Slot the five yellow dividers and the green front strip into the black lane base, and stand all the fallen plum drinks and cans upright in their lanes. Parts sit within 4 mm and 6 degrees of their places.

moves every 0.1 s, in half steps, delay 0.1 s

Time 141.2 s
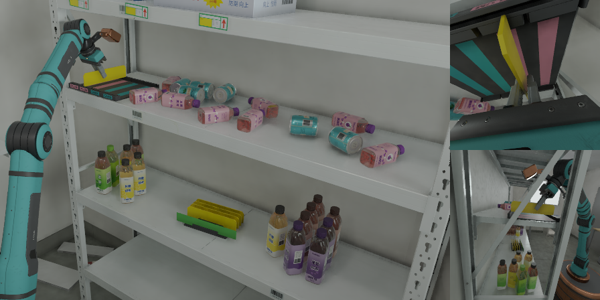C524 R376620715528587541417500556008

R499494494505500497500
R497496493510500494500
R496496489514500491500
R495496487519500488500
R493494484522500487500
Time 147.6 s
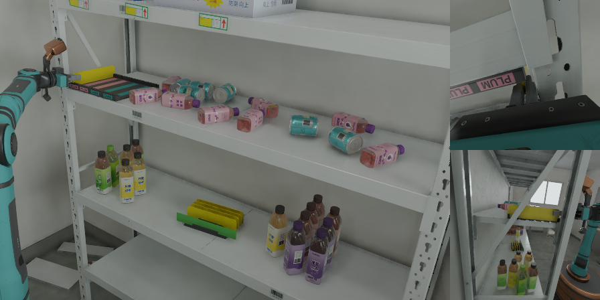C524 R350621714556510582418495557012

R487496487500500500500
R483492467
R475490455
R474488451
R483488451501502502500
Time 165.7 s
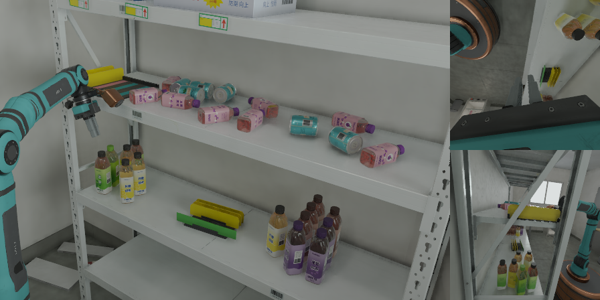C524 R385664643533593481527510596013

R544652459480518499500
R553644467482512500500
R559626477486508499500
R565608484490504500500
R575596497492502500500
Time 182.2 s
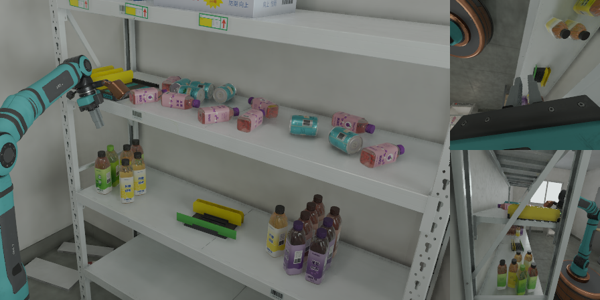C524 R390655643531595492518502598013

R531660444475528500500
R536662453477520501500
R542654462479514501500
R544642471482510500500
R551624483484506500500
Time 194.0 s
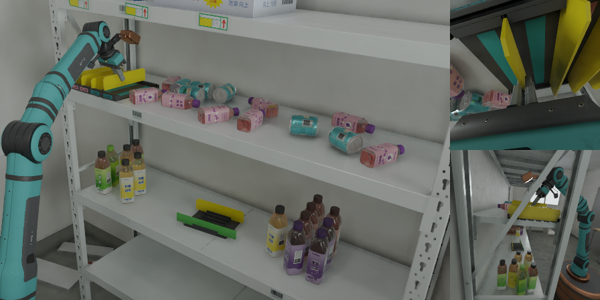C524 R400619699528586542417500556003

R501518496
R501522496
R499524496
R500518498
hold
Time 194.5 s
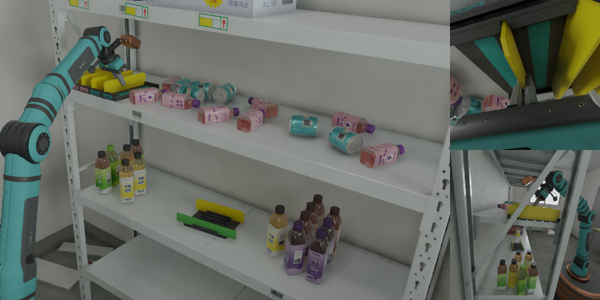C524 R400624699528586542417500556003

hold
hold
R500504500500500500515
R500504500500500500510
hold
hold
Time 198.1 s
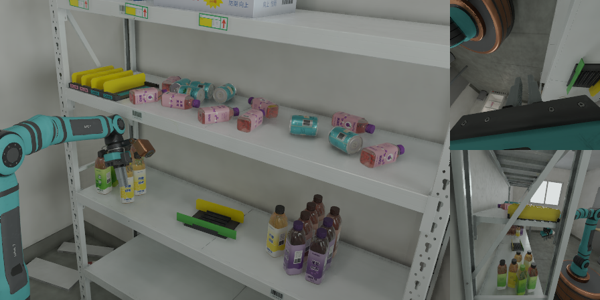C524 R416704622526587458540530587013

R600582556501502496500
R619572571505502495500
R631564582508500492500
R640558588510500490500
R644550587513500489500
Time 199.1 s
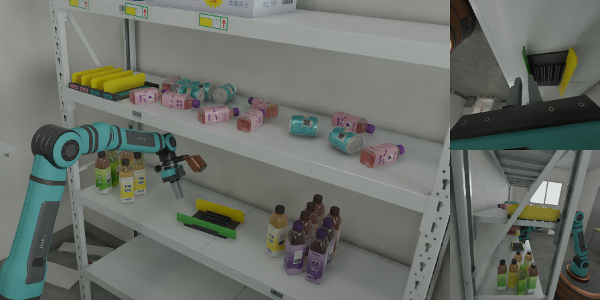C524 R470730652534588467543517589013

R643506556516498483500
R629498546514498485500
R609500535513498487500
R585508524511498488500
R558518515
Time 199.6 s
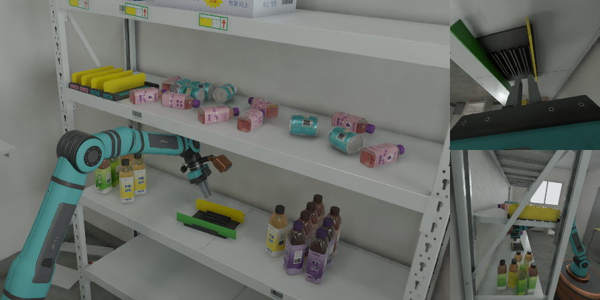C524 R498733662542587476543504590013

R535528508
R515528506503500497500
R506520501
hold
hold
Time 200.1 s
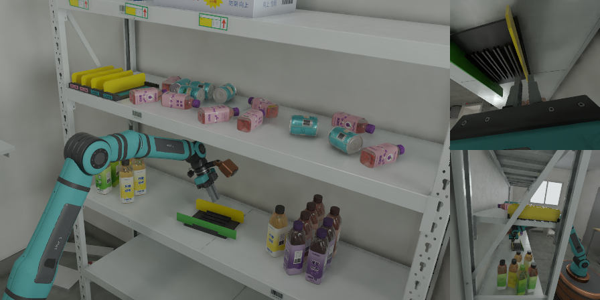C524 R504738664545587478543500590013

hold
R498512500
R498528500
R498544500
R498548500
R498546501
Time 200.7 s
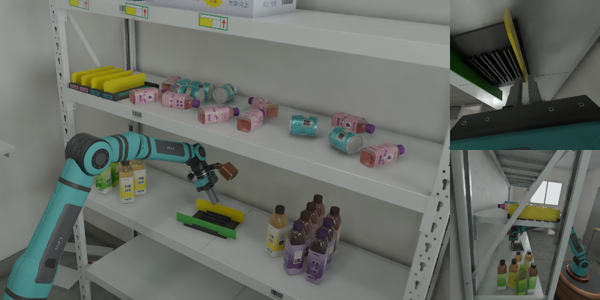C524 R504743664545587478543500590013

R499540504
R499524504
hold
hold
R498498500
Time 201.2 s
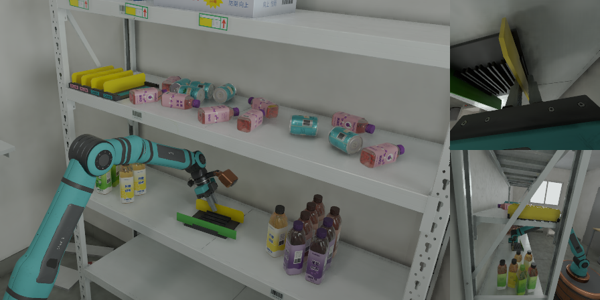C524 R504750665545587478543500590013

hold
hold
hold
R498496500500502498487
hold
hold
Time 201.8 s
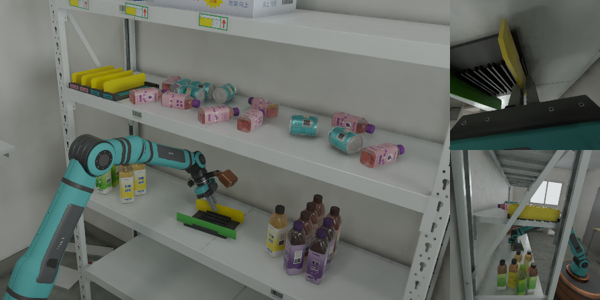C524 R504751665545586478544500590004

R498498500500500500500
R498494500
R498482500
R499468498
R499456498
R497454497
R497464497
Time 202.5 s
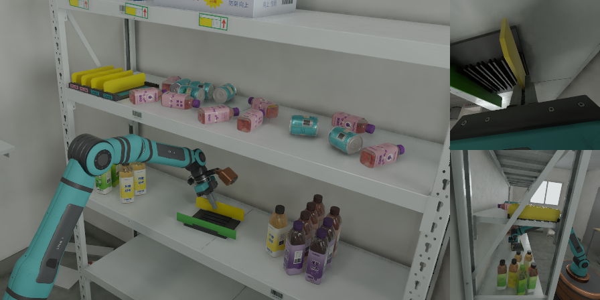C524 R504747665545586478544500590003

hold
hold
hold
hold
R493478496
R483460492498500500500
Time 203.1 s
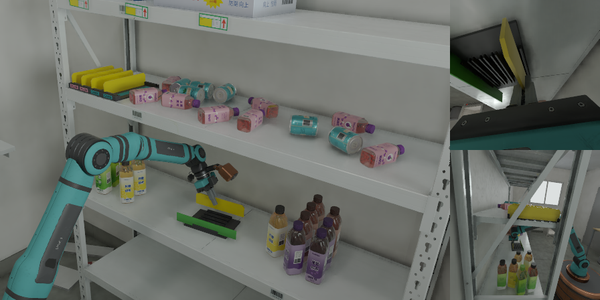C524 R504743664545586478544500590003

R463450481498500501500
R442452468495500505500
R415458452490502508500
R391456438488502509500
R373454426486502509500
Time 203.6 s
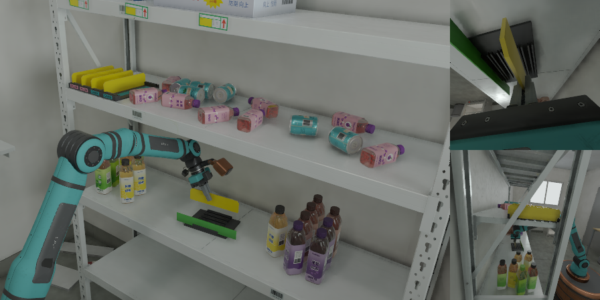C524 R496735660544587476544503590003

R365452418485502511500
R363454409483502510500
R366456403483502510500
R367456401483502510500
R370452398483504510500
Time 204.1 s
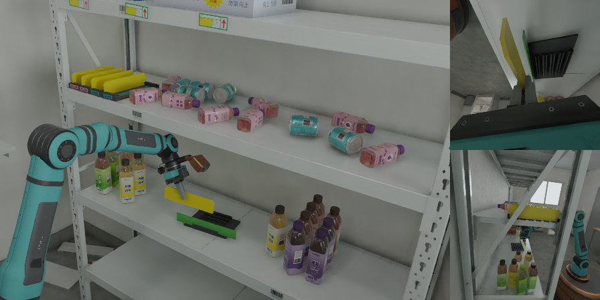C524 R469726643538586466544515588003

R374446397486502509500
R381440394486502507500
R390432401
R401424412493500503500
R421414433
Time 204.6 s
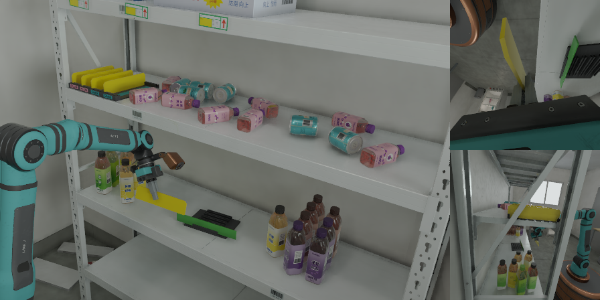C524 R444715621533584458544526586003

R438402451500498498500
R453388471505498495500
R465374484510496494500
R476354498512492491500
R486338507515490489500
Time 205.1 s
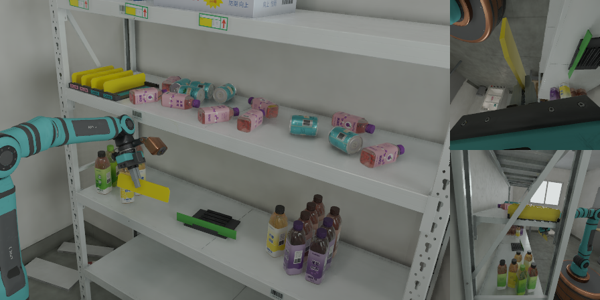C524 R431694612535584459543524587003

R489330514515486489500
R491330514517484488500
R492330517517482488500
R494328517517480488500
R493330523517476488500
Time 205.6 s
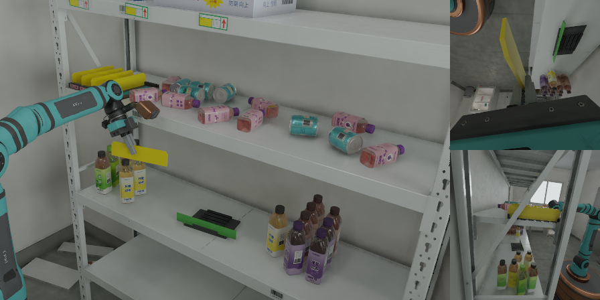C524 R428660614545585473536511593003

R491336529517472490500
R491352537516468491500
R492370543516466493500
R488384561516460493500
R482392578515454495500
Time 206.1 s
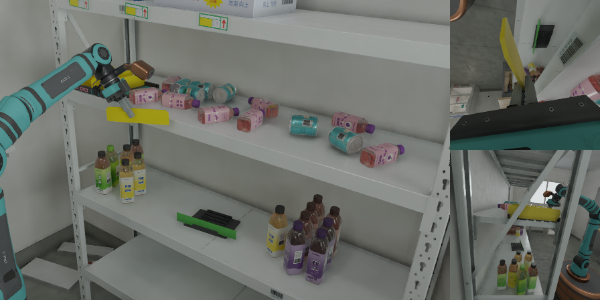C524 R427628621554584493516498599003

R477402599515446497500
R473418615515440497500
R467438632513436499500
R463458641511434498500
R459482649506434499500
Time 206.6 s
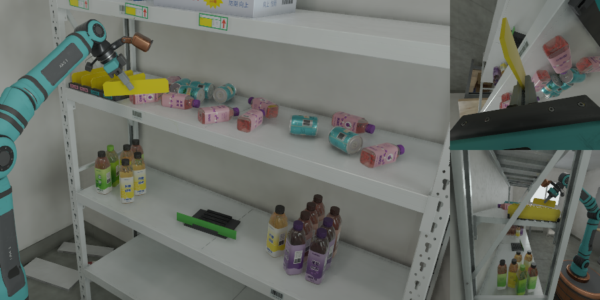C524 R422609641553582522478488597003

R462502647502436500500
R467522642498440501500
R475536634492444500500
R487542618486450499500
R497538602484454496500
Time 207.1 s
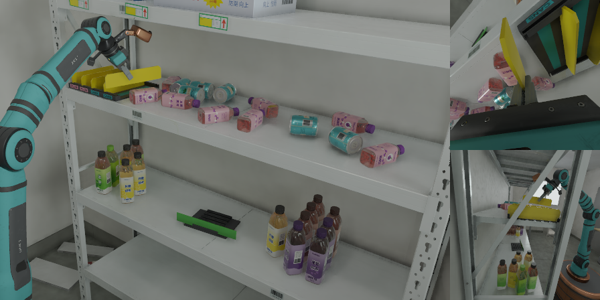C524 R414609671538583541438489578003

R507526578484460496500
R510514556487466495500
R509512531491476496500
R507520514495486497500
R503518503
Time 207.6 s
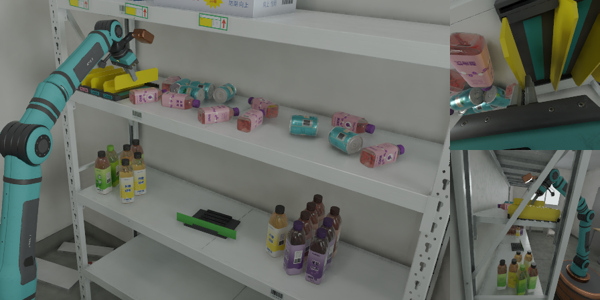C524 R415615688529586542419499558003

hold
hold
hold
hold
hold
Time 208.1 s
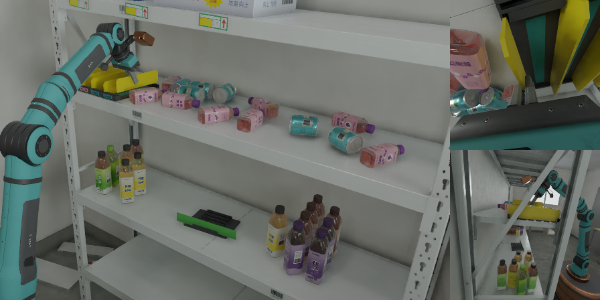C524 R416618688528587541417500556003

hold
hold
R501498496
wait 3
R500504500
R500510502
R500514502500498498500
R500514500
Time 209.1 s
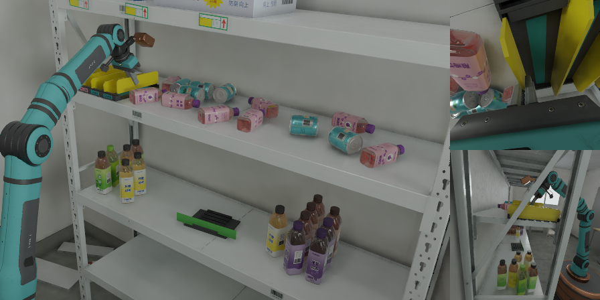C524 R416619689528587541417500556003

R499514498
R498516500
R498518500
R498518500
R499514498
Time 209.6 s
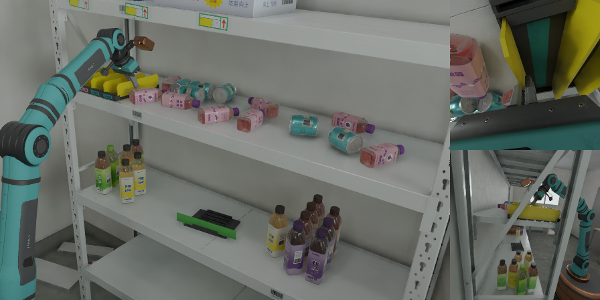C524 R416623689529586542417501556003

hold
hold
hold
R500502500500500500514
R500502500500500500510
hold
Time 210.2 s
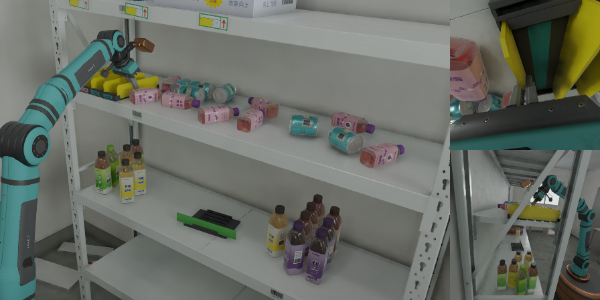C524 R416624689529586541417501556016

hold
R496488491
R490474483
R484458474
R483450467
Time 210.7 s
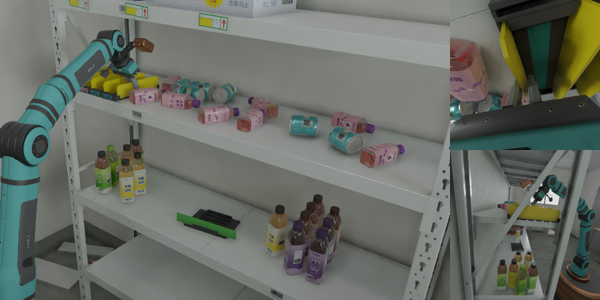C524 R415624688529587541417501556013

R484450461500498500500
R488454456500494498500
R495456441497486495500
R504460421496478493500
R515470399490468490500
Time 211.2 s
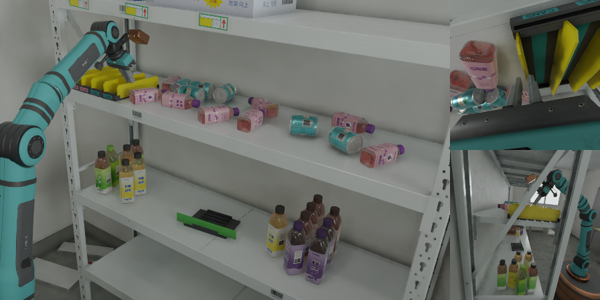C524 R412614680528586542415502553013

R526484379484460488500
R531504366478452489500
R534530362473446492500
R533552366470444495500
R533568374467442499500
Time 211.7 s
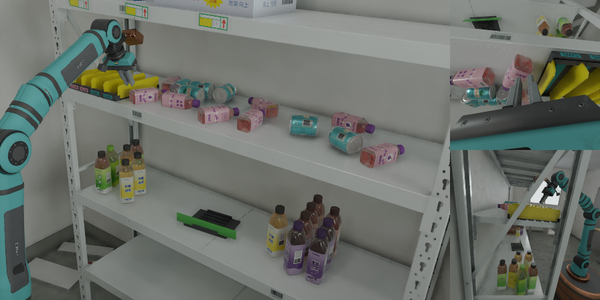C524 R417612656523589539404513525013

R533580384469442503500
R532590390470440507500
R527598393471440510500
R518604393475442513500
R515608399478444517500
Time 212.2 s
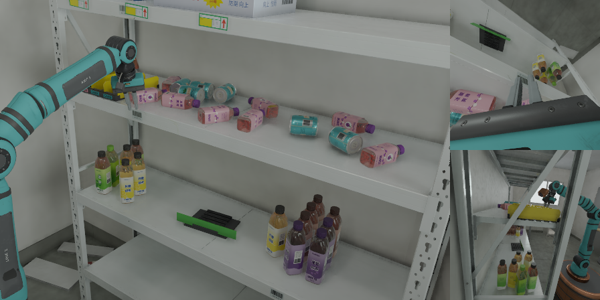C524 R425630632507596526403512479013

R516614405481446520500
R522618415482450523500
R527620420484458523500
R530626425486466525500
R529632429488472526500
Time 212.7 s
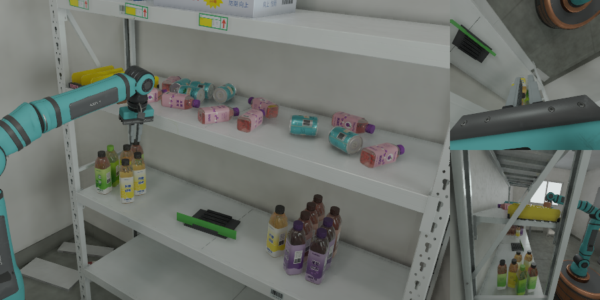C524 R429654613486598511418495443013

R528640433490476526500
R529648437492480527500
R533650446492484527500
R542646458494488525500
R549630472497490522500
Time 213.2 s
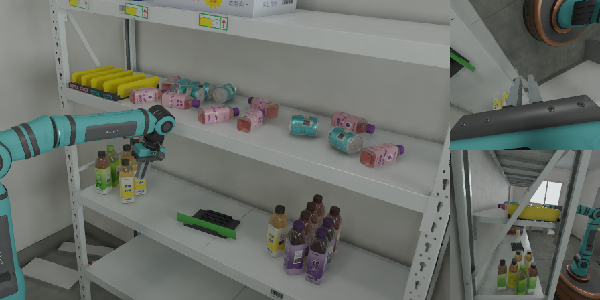C524 R436684599466594501432476431013

R554614482500492518500
R564598498505490515500
R580588518509490512500
R599576541514488509500
R619566560519488505500
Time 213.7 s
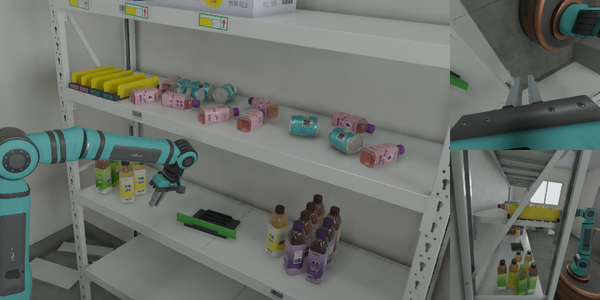C524 R448709597453588499441468426013

R635554572522488501500
R646546577526488496500
R652540578526486494500
R654536581527486490500
R646532577527488490500
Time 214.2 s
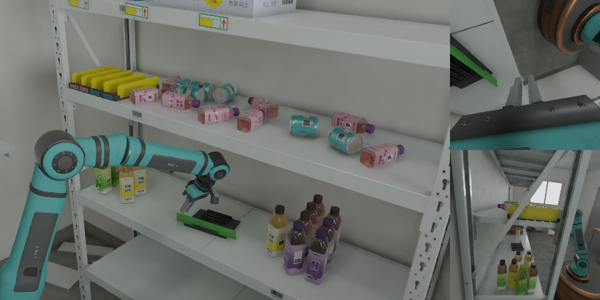C524 R477721612452587508449480416013

R630526569525490489500
R606526557521490488500
R580530545517492490500
R552536533
R528540519507498496500
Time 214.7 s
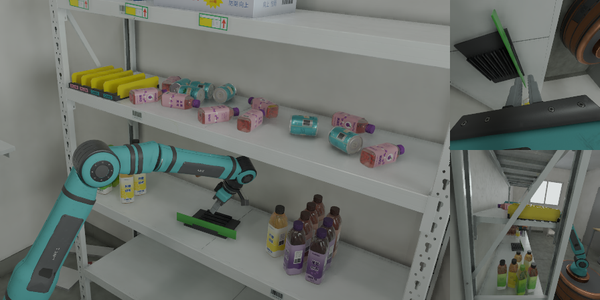C524 R503728625456588518456497410013

R510536509
hold
R498506500
hold
hold
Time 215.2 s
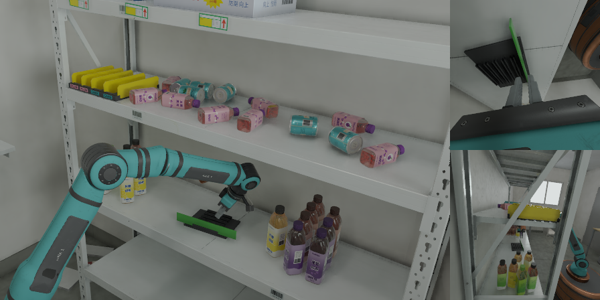C524 R507735628457588521457500410013

hold
hold
R496496499
R496496501
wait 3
R482506506
R466516515
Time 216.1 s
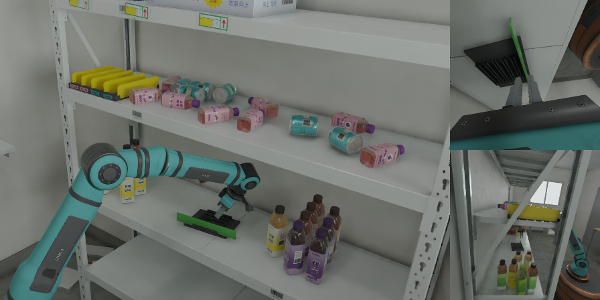C524 R506735628457588521457500410013

R454524522
R451528526
R458530523
R467532517
R479538510
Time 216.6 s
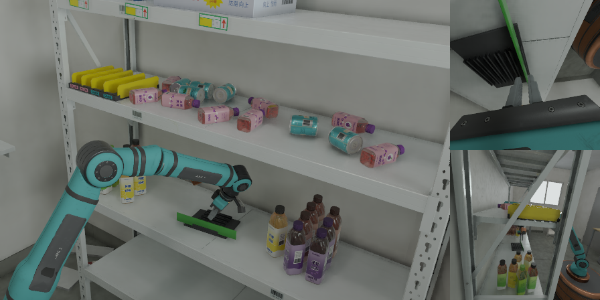C524 R498740632457588521456500410013

R488542506
R494542501
R496538499
R498524500
R498512500
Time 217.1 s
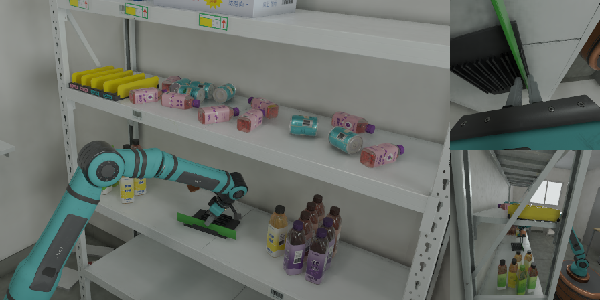C524 R496749634457588521457500410013

hold
hold
hold
R498496500498502500487
hold
hold
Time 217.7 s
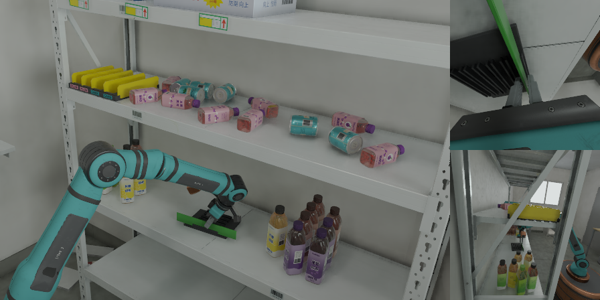C524 R496751634457588521456500410009

hold
R499492498
R497482497
R497470497
R496464499
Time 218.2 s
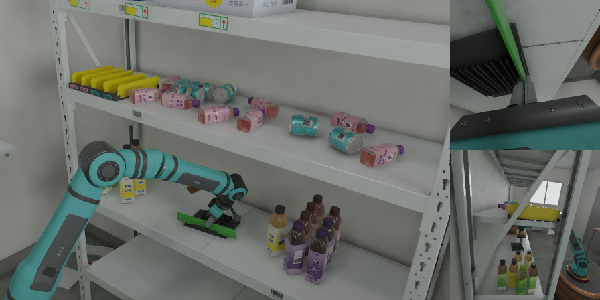C524 R496749634458588520456499410003

R498468500
hold
hold
hold
hold
R492476498
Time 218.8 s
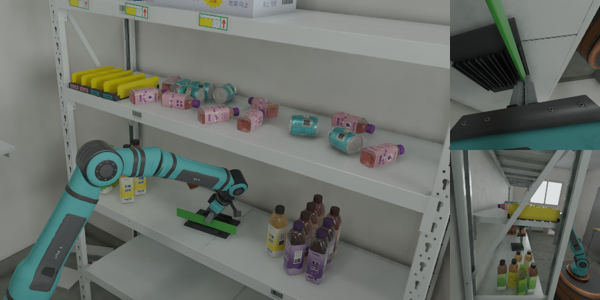C524 R496745634458588520456499410003

R482456496
R457440490498500501500
R427436485495502505500
R397434476492504508500
R374432469491506512500
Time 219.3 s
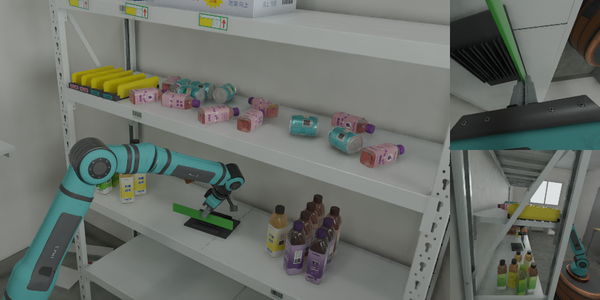C524 R490738633457588519455498411003

R359430461489506512500
R352430458487506513500
R347432450487506513500
R344432446487504513500
R343430443487504511500
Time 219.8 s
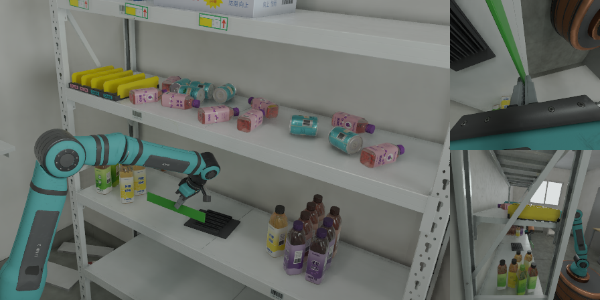C524 R462724625451586515452487413003

R344426446488504509500
R357420455490506508500
R370416466493504504500
R390412481495504503500
R405408492498502500500
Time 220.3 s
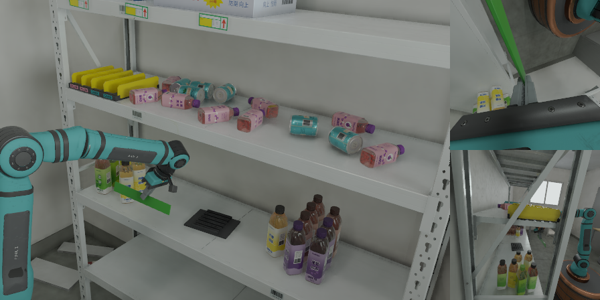C524 R432709615447584510450478416003

R421400506500502498500
R428390518505500497500
R435376534507500496500
R436364547510500494500
R440356556512500494500
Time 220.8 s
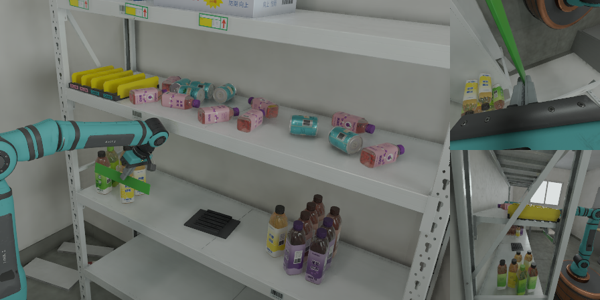C524 R414688616448585511449479417003

R441354560512498494500
R442356567513498495500
R440358574513498495500
R438366582515500497500
R436372590515500497500
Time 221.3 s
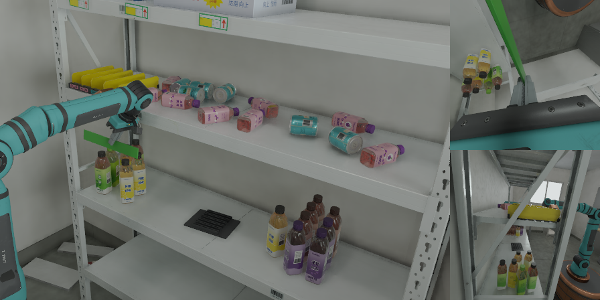C524 R402658629453586517448488415003

R434378598515502497500
R432382607515502497500
R426388614516504500500
R424394618518504500500
R424402618518504502500
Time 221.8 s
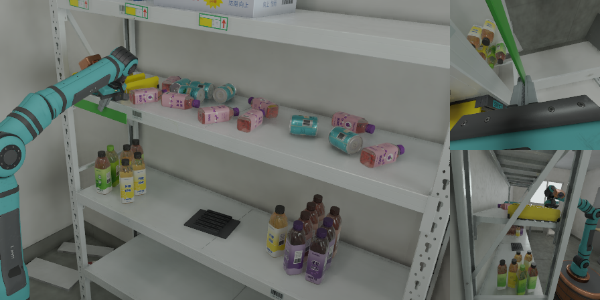C524 R389633650455586525447498415003

R428410615518504502500
R436428606516504502500
R445446594514504501500
R466464576
R486478560508502502500
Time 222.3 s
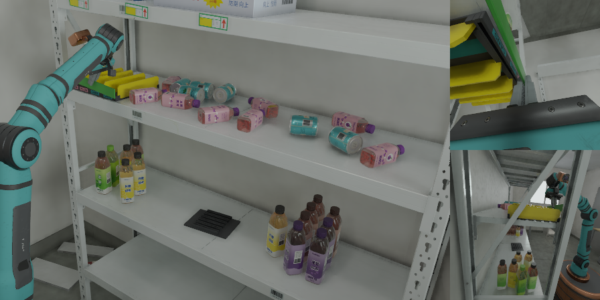C524 R374615673456582536445507417003

R503490548
R512498536
R512498521
hold
hold
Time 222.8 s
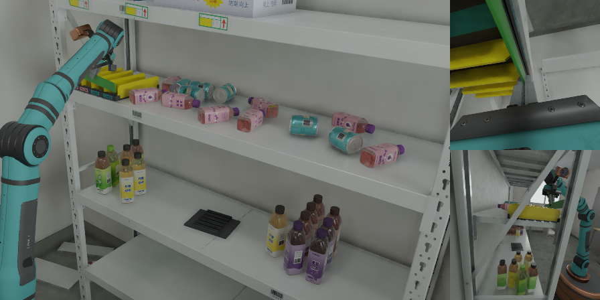C524 R373613684456581539444509417003

hold
R500498498
hold
hold
hold
R501498496
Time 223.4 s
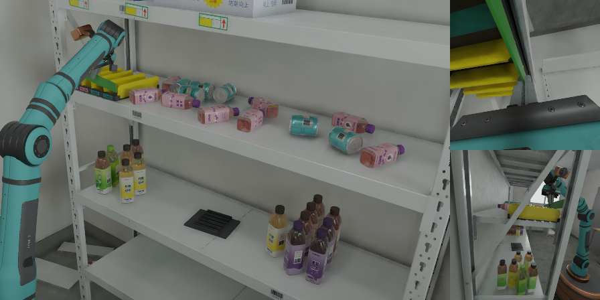C524 R374613684456581539444509417003

hold
hold
R501498496
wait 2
R497500495
R496504493501500502500
R496506493
R497508495
R499508498
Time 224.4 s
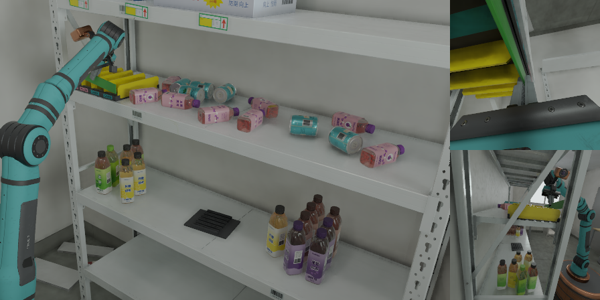C524 R374614683455580539444509417003

R496508499
R497506497
R497504495
R497502495
R497502495
